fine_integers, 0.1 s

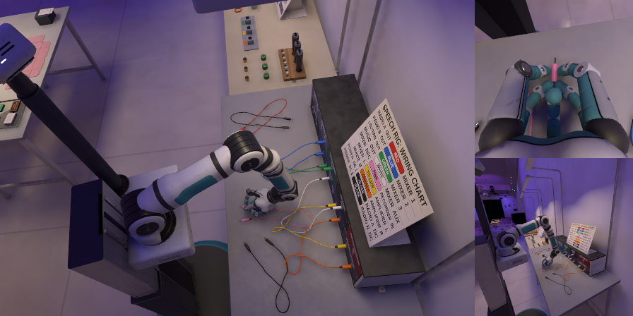R 389 135 869, -63 23 -74, 77 35 -54, 22, tips 0 -24 147, 23 -8 147, 3 10 144, 12 -17 93, -10 0 144. Base. Camera 360 -472 2225, 2 54 -84, 96 -23 -13
38933,13454,86932,-14581,-19410,2740,2160,0,-2438,14684,2292,-785,14662,307,1043,14356,1237,-1716,9295,-989,10,14419,0,0,0

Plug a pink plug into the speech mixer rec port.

38958,13480,87431,-14577,-19411,2740,1819,0,-2468,14681,2274,-784,14657,-439,380,13725,1190,-1671,9302,-155,504,13826,-3,2,0
